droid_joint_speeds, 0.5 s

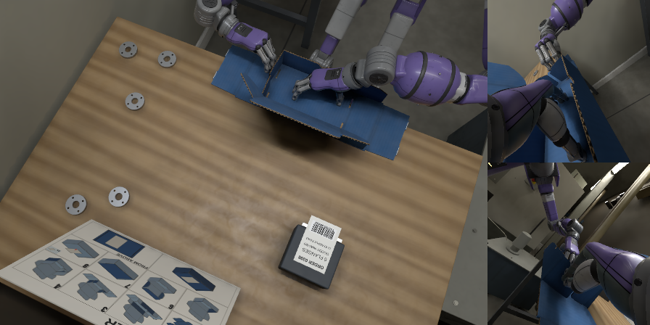R joints 35 47 -7 98 123 -73 -86, 424 -180 842, 14 64 -75, 3 76 65, 0, tips 15 45 123, 21 51 126, 5 48 124, -13 51 122. L joints 85 36 -73 117 57 -59 -7, 438 -21 814, 16 1 -99, -18 98 -2, 96, tips 16 13 122, 21 -102 125, 4 -106 125, -13 -107 122. Torso joints 369. Base. Camera 963 47 1792, -25 -15 -96, -49 87 -1

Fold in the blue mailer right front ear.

[0.17, -0.08, -0.18, -0.03, -0.03, -0.03, -0.03, 1.00, 0.000, 0.000, 0.000, 0.000, 0.000, 0.000, 0.000, 0.000, 0.000, 0.000, 0.000, 0.000, 0.00, 0.00, 0.00, 0.00, 0.00, 0.00, 0.00, 0.09, 0.000, 0.000, 0.000, 0.000, 0.000, 0.000, 0.000, 0.000, 0.000, 0.000, 0.000, 0.000, -0.001, 0.000, 0.000, 0.000]
